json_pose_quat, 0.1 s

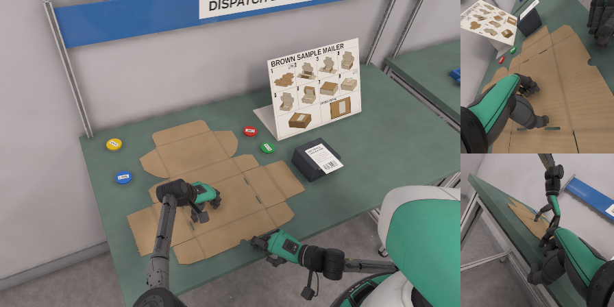R 364 -19 869, 45 22 -86, 77 39 50, 25, tips 17 19 106, 16 74 107, 6 44 74, -10 40 66, -21 39 59. L 556 56 897, 1 0 -100, -20 98 -1, 62, tips 15 -9 124, 21 -84 125, 4 -87 125, -12 -85 121, -27 -84 111. Base. Camera 53 371 1834, 53 -41 -74, -55 -83 7
{"right": {"position": [0.364, -0.019, 0.869], "rotation": [0.138, 0.504, 0.823, 0.221], "gripper": 0.025, "thumb": [0.017, 0.019, 0.106], "index": [0.016, 0.074, 0.107], "middle": [0.006, 0.044, 0.074], "ring": [-0.010, 0.040, 0.066], "little": [-0.021, 0.039, 0.059]}, "left": {"position": [0.556, 0.056, 0.897], "rotation": [0.004, -0.101, 0.995, -0.002], "gripper": 0.062, "thumb": [0.015, -0.009, 0.124], "index": [0.021, -0.084, 0.125], "middle": [0.004, -0.087, 0.125], "ring": [-0.012, -0.085, 0.121], "little": [-0.027, -0.084, 0.111]}, "base": [0.000, 0.000, 0.000]}

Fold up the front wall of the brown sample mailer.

{"right": {"position": [0.365, -0.019, 0.869], "gripper": 0.024, "thumb": [0.016, 0.019, 0.107], "index": [0.017, 0.074, 0.108], "ring": [-0.010, 0.041, 0.067]}, "left": {"position": [0.541, 0.059, 0.891], "rotation": [0.001, -0.097, 0.995, -0.002], "gripper": 0.050, "thumb": [0.016, -0.019, 0.124], "index": [0.020, -0.079, 0.125], "middle": [0.004, -0.084, 0.125], "little": [-0.028, -0.088, 0.109]}}
